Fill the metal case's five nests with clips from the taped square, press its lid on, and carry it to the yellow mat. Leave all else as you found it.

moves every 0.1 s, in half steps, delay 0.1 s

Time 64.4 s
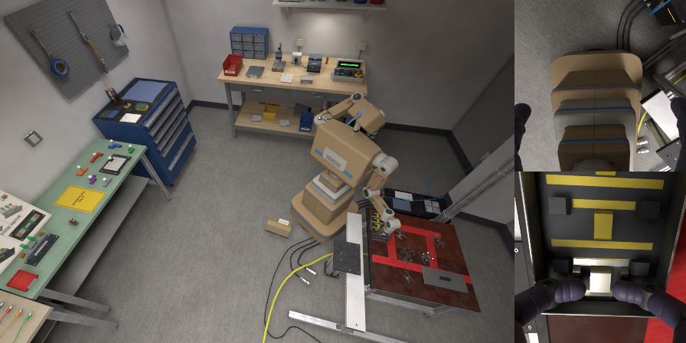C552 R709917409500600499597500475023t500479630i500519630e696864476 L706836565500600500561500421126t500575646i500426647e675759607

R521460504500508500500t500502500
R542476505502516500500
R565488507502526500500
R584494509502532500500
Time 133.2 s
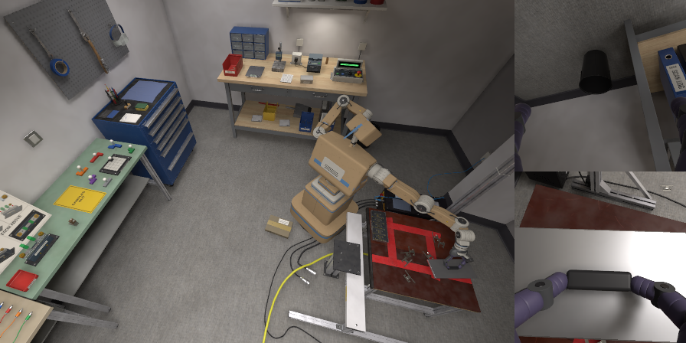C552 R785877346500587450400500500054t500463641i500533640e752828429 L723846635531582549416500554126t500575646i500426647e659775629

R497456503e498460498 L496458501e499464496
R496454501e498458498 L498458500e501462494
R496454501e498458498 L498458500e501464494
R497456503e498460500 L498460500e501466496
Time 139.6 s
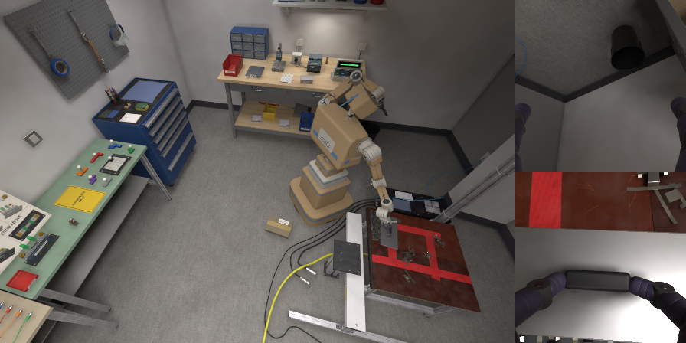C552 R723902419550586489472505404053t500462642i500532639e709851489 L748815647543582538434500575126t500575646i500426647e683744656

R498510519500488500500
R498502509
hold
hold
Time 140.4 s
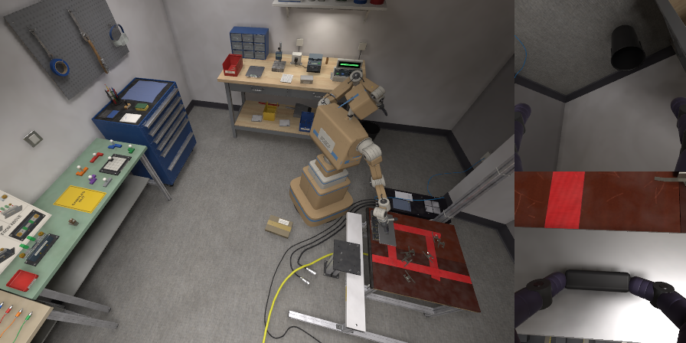C552 R721904424551586493477505403053t500462642i500532639e709852491 L748815646543582538434500575126t500575646i500426647e683744656

R471498537
R474500534
R482506522
R492512510
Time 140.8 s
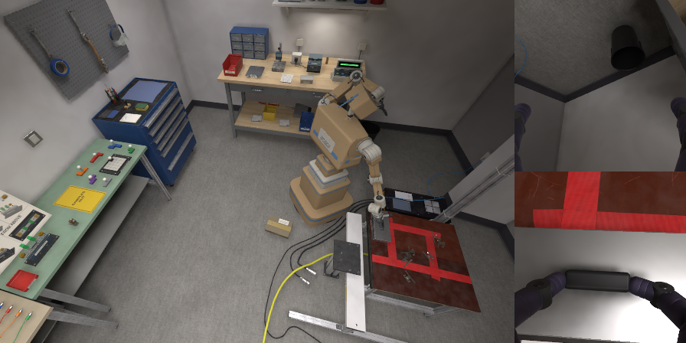C552 R716904432551586493478505403053t500462642i500532639e707853497 L748815647543582538434500575126t500575646i500426647e683744656

R497508503
hold
R498496500
hold
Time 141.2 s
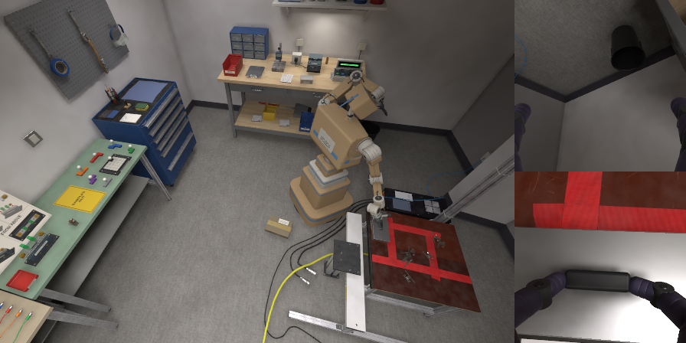C552 R715906432551586493478505403053t500462642i500532639e708853498 L748815646543582538434500575126t500575646i500426647e683744656

hold
R498498502
R499502504
R499506504500500502500
R498508502
R498508500
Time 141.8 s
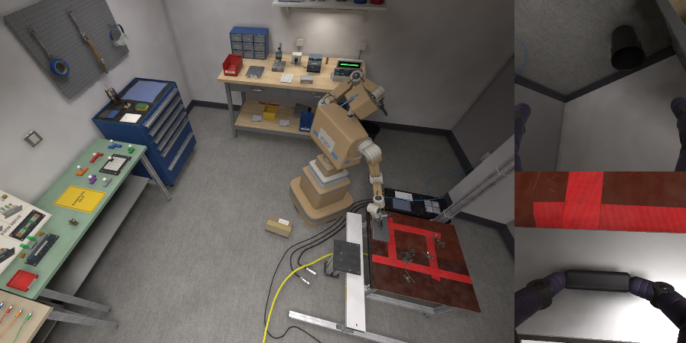C552 R715908433550586493478505403053t500462642i500532639e708853498 L748815647543582538434500575126t500575646i500426647e683744656

R498506500
R498502500
hold
hold
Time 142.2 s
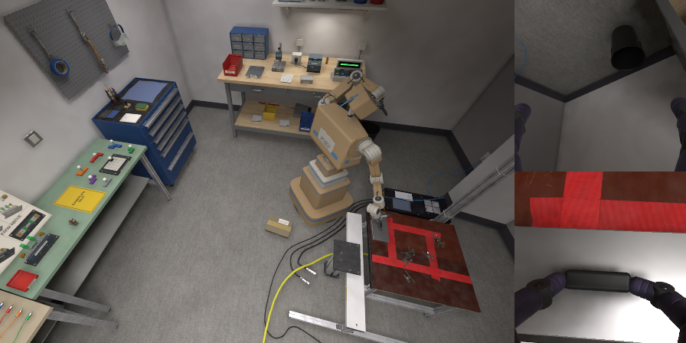C552 R715909433550586493478505403053t500462642i500532639e709853498 L748814647543582538434500575126t500575646i500426647e683744656

hold
R498500500
R498506500
R498510500
R498514500t500521495i500475490
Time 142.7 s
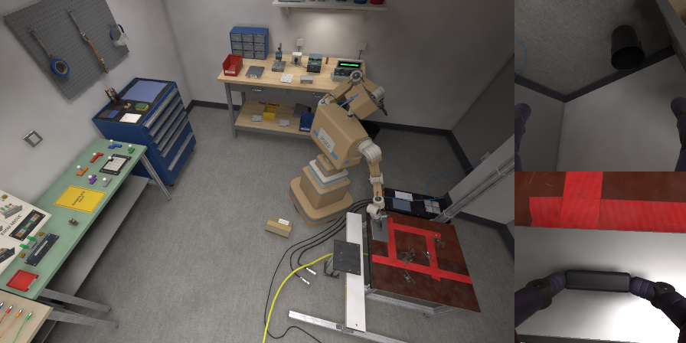C552 R715910433550586494478506403053t500462642i500532638e709853497 L748814647543582538434500575126t500575646i500426647e683744656

R498516502500500500500
R498516502t500522494i500477495
R498516502
R498518502
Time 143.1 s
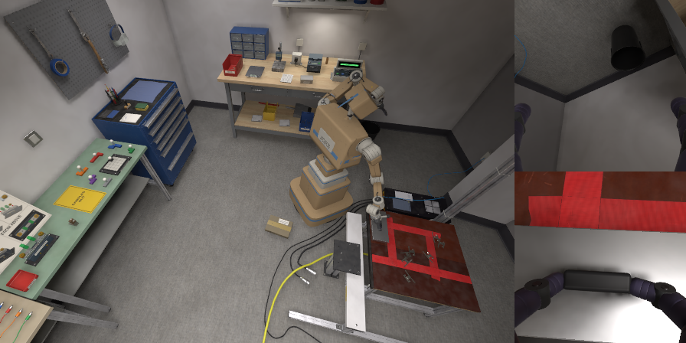C552 R715910432550586494478506403053t500462641i500532637e710852496 L748815647543582537434500575126t500575646i500426647e683744656

hold
hold
hold
R500498498
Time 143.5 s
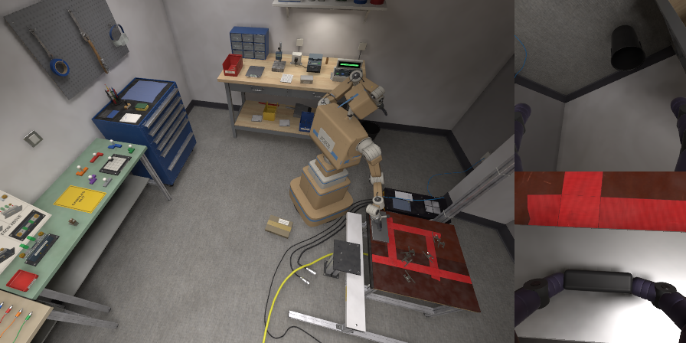C552 R715911433550586493478505403053t500463641i500533638e710852497 L748815647543582537434500575126t500575646i500426647e683744656

Re489504498
Re486506493
Re483506489
Re483506487
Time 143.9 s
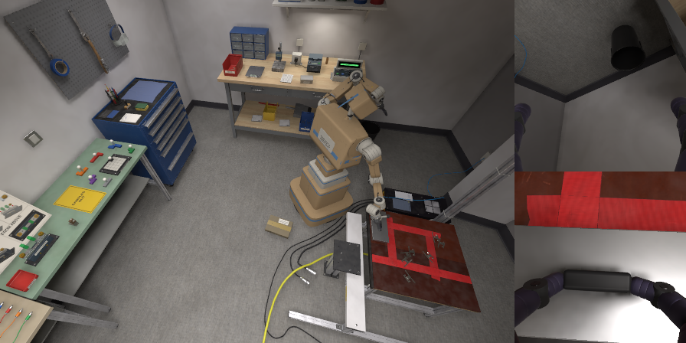C552 R715911432550586493478505403054t500462641i500532639e708853496 L748815647543582538434500575126t500575646i500426647e683744656

R498500500
R498498502
R498488502
R498472500i500475493
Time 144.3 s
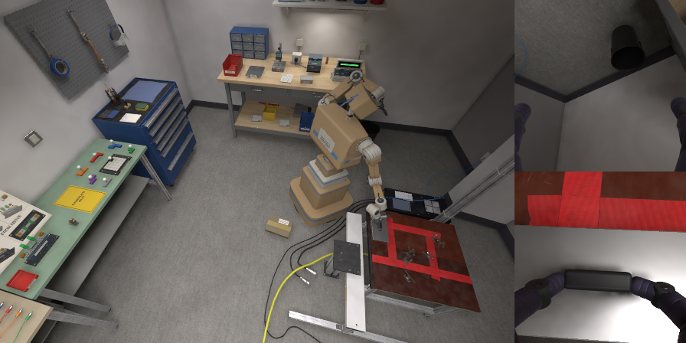C552 R715910433550586493478505403054t500462642i500533639e705854495 L748815646543582538434500575126t500575646i500426647e683744656

R500452500
R499436504i500472490e446516507
R504436511500496498500e448514507
R511446522500492498500
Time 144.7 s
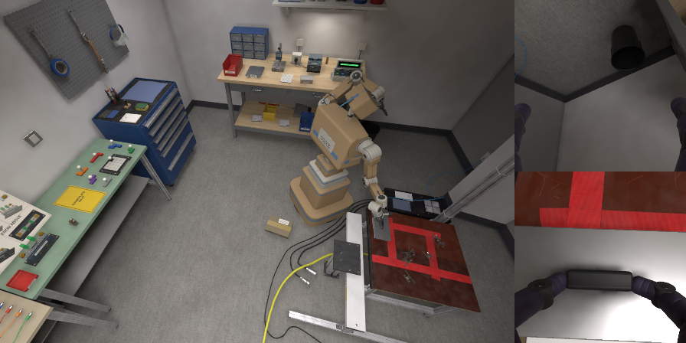C552 R716900433549587493478505403054t500464642i500534640e697857497 L748814646543582538434500575126t500575646i500426647e683744656

R522460536502488498500
R534474552502484498500
R545480566500478498500
R551482577500476498500
